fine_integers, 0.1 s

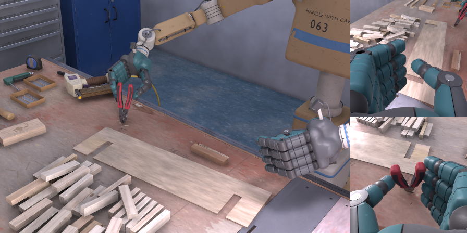R 551 -575 121, 79 36 -50, 42 -91 0, 54, tips 0 -41 180, 43 39 183, 14 39 183, -14 39 183, -43 39 183. L 677 106 232, 42 -82 -39, -89 -45 0, 9, tips 0 19 181, 43 -16 184, 14 -16 184, -14 -16 184, -43 -16 184. Camera 1590 529 886, -67 -55 -50, -65 76 3
55062,-57545,12054,-24887,-5455,-14458,5404,0,-4090,17980,4273,3894,18315,1424,3904,18316,-1424,3888,18314,-4273,3889,18313,67657,10620,23244,19009,-11620,12506,921,0,1908,18067,4273,-1593,18364,1425,-1592,18364,-1424,-1592,18364,-4273,-1593,18364

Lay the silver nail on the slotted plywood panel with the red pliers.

54934,-57649,12108,-24880,-5444,-14428,3898,0,-2090,17580,4273,2963,18137,1424,2504,17916,-1424,2860,18136,-4273,2958,18136,67661,10609,23250,19007,-11622,12507,906,0,1845,18005,4273,-1504,18355,1424,-1504,18355,-1424,-1504,18355,-4273,-1590,18383
